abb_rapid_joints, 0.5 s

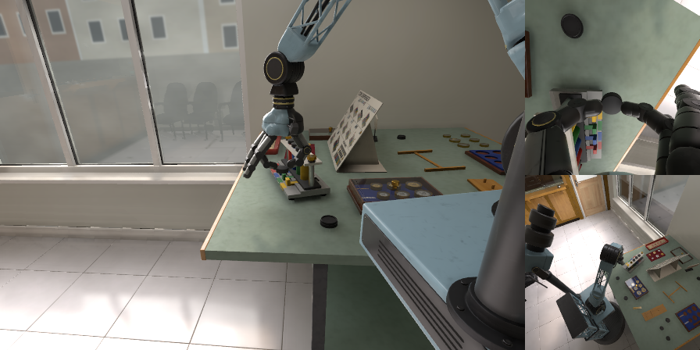R joints -8 29 26 114 -16 38 -51, 573 297 132, 0 4 -100, -9 100 4, 28, tips 0 -28 158, 30 108 170, 0 23 160, -30 102 173. Torso joints 528. Base. Camera -233 431 441, 92 -9 -38, -11 -99 -5
MoveAbsJ [-8.4,29.4,25.5,114.5,-16.4,38.3,-51.2], vmax, fine, tool0;
g_MoveTo 27.8;
Set_thumb [0.0,-27.7,158.0];
Set_index [30.3,108.2,169.6];
Set_middle [0.0,23.4,160.1];
Set_ring [-30.3,102.3,172.6];
Set_torso [528.4];
Set_base [0.0,0.0,0.0];

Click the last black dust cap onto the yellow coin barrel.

MoveAbsJ [0.7,29.0,26.7,105.8,-13.9,47.9,-62.5], vmax, fine, tool0;
g_MoveTo 12.8;
Set_thumb [0.0,-20.9,154.9];
Set_index [30.3,98.5,174.5];
Set_middle [0.0,12.4,155.1];
Set_ring [-30.3,95.3,175.6];
